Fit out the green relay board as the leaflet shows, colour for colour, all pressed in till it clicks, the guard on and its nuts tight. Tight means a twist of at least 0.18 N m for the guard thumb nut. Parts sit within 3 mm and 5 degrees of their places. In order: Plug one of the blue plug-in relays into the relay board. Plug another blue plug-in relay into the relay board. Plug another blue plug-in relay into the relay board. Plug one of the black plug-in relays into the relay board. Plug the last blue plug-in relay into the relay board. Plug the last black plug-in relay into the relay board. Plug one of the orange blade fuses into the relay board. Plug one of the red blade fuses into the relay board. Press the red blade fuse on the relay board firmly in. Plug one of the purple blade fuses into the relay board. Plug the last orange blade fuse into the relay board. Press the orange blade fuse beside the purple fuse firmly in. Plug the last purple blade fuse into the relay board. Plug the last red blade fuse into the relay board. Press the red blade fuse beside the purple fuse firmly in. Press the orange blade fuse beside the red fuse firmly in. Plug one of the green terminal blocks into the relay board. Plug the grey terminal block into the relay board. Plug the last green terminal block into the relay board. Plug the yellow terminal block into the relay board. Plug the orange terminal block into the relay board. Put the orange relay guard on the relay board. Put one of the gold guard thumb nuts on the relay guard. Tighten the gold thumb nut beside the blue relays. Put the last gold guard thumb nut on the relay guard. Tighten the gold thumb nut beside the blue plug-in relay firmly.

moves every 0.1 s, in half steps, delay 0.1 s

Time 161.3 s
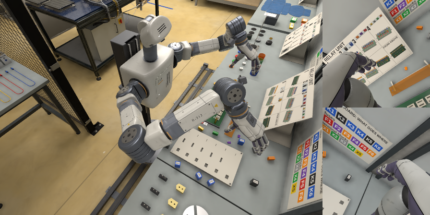C551 R570640329500600500585500447096t515488623i521606624m504606625r487607622l472604602e478627317 L604649437500600500416500554096t515512623i521394624m504394625r487393622l472396602e599655511

hold
R500498500 L500498500
R500490500e500490500 L500490500e500490500
R500480500e500480500 L500480500e500480500
R500468500e500468500 L500468500e500468500
R498460501e500460500 L500460500e500460500
R500450500e501452502 L500450500e501452497
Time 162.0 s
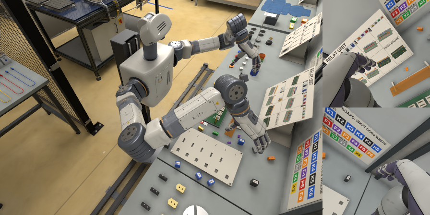C551 R570637329500600500585500447096t515488623i521606624m504606625r487607622l472604602e478624317 L604646437500600500416500554096t515512623i521394624m504394625r487393622l472396602e599652511

R500446500e501450502 L500446500e500450496
R500448500e503452501 L500448500e501450497
R500448500e501452502 L500448500e500450500
R500454500e500456500 L500454500e500454500
R500456500e500456500 L500456500e500456500
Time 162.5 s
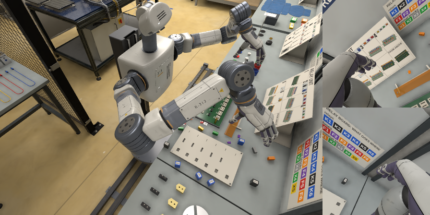C551 R570624329500600500585500447096t515488623i521606624m504606625r487607622l472604602e478612317 L604633437500600500416500554096t515512623i521394624m504394625r487393622l472396602e600640510

R500458500e499456498 L500458500e500458500
R500456500e500454500 L500456500e500454500
R500458500e500456500 L500456500e500456500
R500458500e500456500 L500458500e500456500
R500456500e500456500 L500456500e500456500
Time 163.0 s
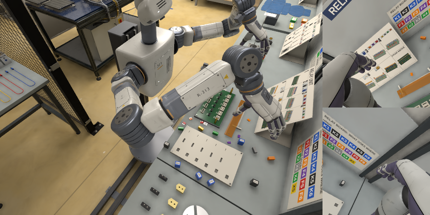C551 R570613329500600500585500447096t515488623i521606624m504606625r487607622l472604602e478601317 L604622437500600500416500554096t515512623i521394624m504394625r487393622l472396602e600629510

R500456500e500456500 L500456500e500456500
R500454500e500456500 L500454500e500454500
R500456500e500456500 L500456500e500456500
R500454500e500456500 L500456500e500456500
R500456500e500456500 L500456500e500456500
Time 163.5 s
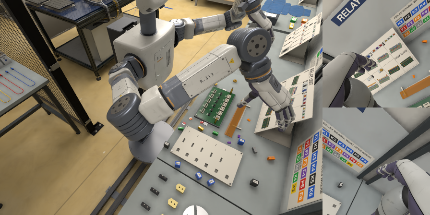C551 R570602329500600500585500447096t515488623i521606624m504606625r487607622l472604602e478590317 L604611437500600500416500554096t515512623i521394624m504394625r487393622l472396602e600618510

R500456500e500456500 L500456500e500456500
R500458500e500456500 L500458500e500458500
R500458500e500456500 L500458500e500456500
R500458500e500456500 L500458500e500456500
R500456500e500456500 L500456500e500456500
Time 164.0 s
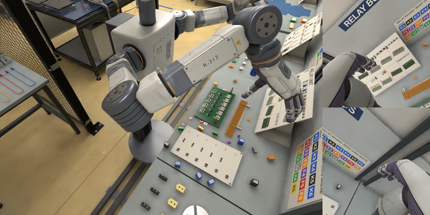C551 R570591329500600500585500447096t515488623i521606624m504606625r487607622l472604602e478579317 L604601437500600500416500554096t515512623i521394624m504394625r487393622l472396602e600607510

R500456500e500456500 L500456500e500456500
R500460500e499458498 L500460500e499458503
R500468500e498460497 L500468500e498462505
R500480500e498474497 L500480500e498474505
hold
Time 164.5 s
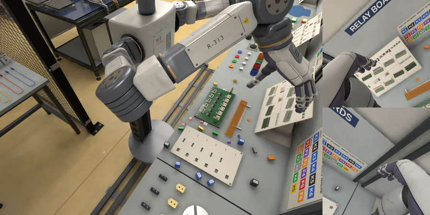C551 R570581329500600500585500447096t515488623i521606624m504606625r487607622l472604602e478569317 L604591437500600500416500554096t515512623i521394624m504394625r487393622l472396602e600597510

L500498500
hold
hold
hold
hold
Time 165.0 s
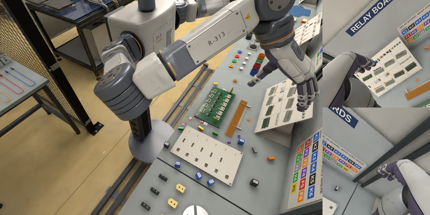C551 R570580329500600500585500447096t515488623i521606624m504606625r487607622l472604602e478567317 L604590437500600500416500554096t515512623i521394624m504394625r487393622l472396602e599595511

R500498500 B500498496
B500494484
B500487467
B500481450
B501477440
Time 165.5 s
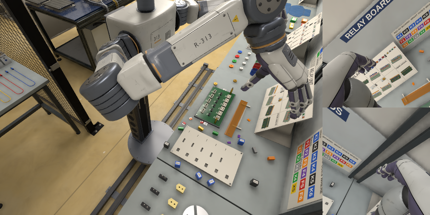C551 R561580321500600499581500441096t515488623i521606624m504606625r487607622l472604602e470567315 L602590426500600499419500559096t515512623i521394624m504394625r487393622l472396602e601595502

B503475433
B504475435
B504477441
B504482451
B504488465
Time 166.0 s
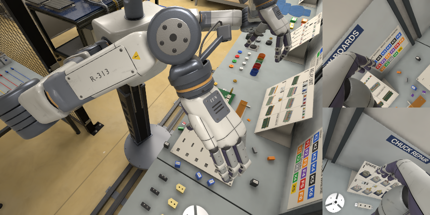C551 R520581290500600500565500424096t515488623i521606624m504606625r487607622l472604602e432567307 L585589383500600501435500576096t515512623i521394624m504394625r487393622l472396602e603595460

B502494483
hold
hold
hold
hold
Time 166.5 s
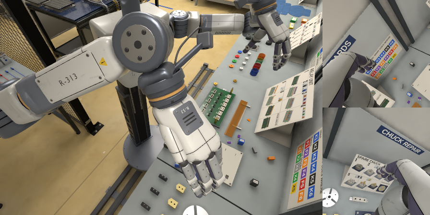C551 R513580287500600500561500421096t515488623i521606624m504606625r487607622l472604602e422567307 L582589377500600500439500579096t515512623i521394624m504394625r487393622l472396602e602595447

hold
R493502495 L495506491
R487502498 L495516491e500498509
R469506501501500502500 L491540480500504500500e502496520
R444512499504502503500 L486562467500506500500e501492522
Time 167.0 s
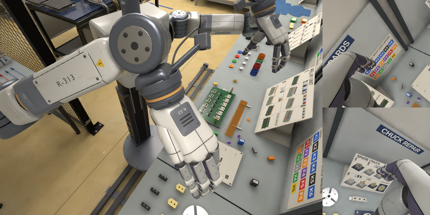C551 R511581286500600500561500421096t515488623i521606624m504606625r487607622l472604602e421568307 L581592375500600500439500579096t515512623i521394624m504394625r487393622l472396602e602595448

R411518497506504503500 L477590446500508500500e501504511
R386526493507504505500 L470606434500508500500e500522488
R370532492508504507500e440522508 L465616425500510500500e499540469
R365536493511504508500e395542524 L466618423500510500500e494550457
R365540495510504506500 L469618424498510501500
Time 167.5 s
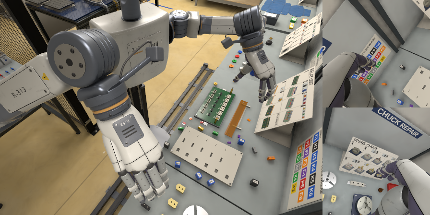C551 R486586286495600505558507419096t515488623i521606624m504606625r487607622l472604602e403574308 L575615361500600501445499584096t515512623i521394624m504394625r487393622l472396602e602598448

R364542498510506506500 L468616426498510501500
R364542503511506508500 L466614427498510501500e481568446
R367544503511506508500 L467612424499510498500
R369548504511506508500 L469614424499510498500
R370552506511506508500 L469616424499510498500
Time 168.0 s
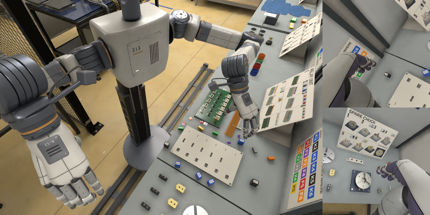C551 R453597286491599514554517418096t515488623i521606624m504606625r487607622l472604602e378586319 L567643342500600501453499588096t515512623i521394624m504394625r487393622l472396602e599613435

R371556508512506509500 L468618426498510501500
R372558512512506509500 L468616426498508501500
R374562513513506507500 L467616424498508501500e458550445
R376566516513506507500 L469616424499510498500
R380572519514506508500e452544582 L473614431499510498500
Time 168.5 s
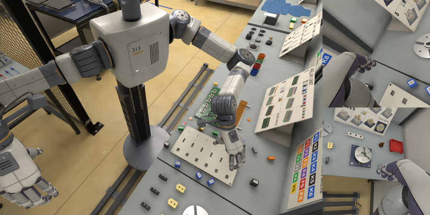C551 R421611289486596525548528417096t515488623i521606624m504606625r487607622l472604602e359598336 L559672324499600501460499592096t515512623i521394624m504394625r487393622l472396602e590627421

R382576522514506508500 L477616437499508498500
R389578527513506507500 L485614456
R391582531514506508500 L489616472498504501500
R397588537514508508500e473526586 L495606487
R403592540514508508500e481524577 L498588497
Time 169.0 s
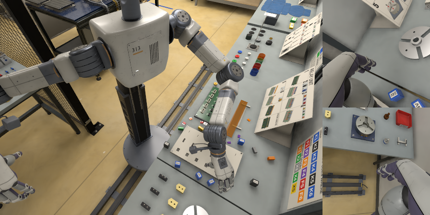C551 R393631296482591537542541419096t515488623i521606624m504606625r487607622l472604602e349607357 L554700312500600501466499594096t515512623i521394624m504394625r487393622l472396602e578639412

R411598543514508508500e484520578 L500558500
R417604544514506508500e489516570 L502530499
R423606547516506507500e491514567 L502510499
R428610552516508507500
R435614557515508506500 L500500500
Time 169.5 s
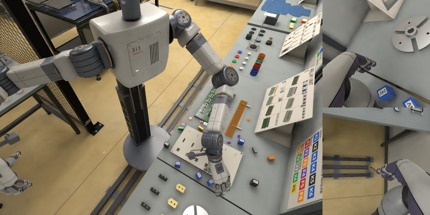C551 R372655307479584549534554423096t515488623i521606624m504606625r487607622l472604602e345611375 L554711312500600501466499594096t515512623i521394624m504394625r487393622l472396602e574644412

R445618561515508506500e499508551
R453618563515506506500e501514543
R462616563513506507500e502514533
R469614563513506507500e503514526
R477608561512506505500e504516519
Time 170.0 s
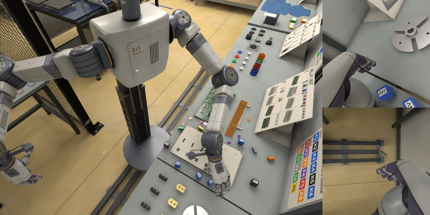C551 R359684323479576561526565429096t515488623i521606624m504606625r487607622l472604602e345614387 L554711312500600500465499594096t515512623i521394624m504394625r487393622l472396602e574644412

R485592552511506503500e504518511
R492570539508504502500e504516507
R496542525504502503500
R498522513
hold
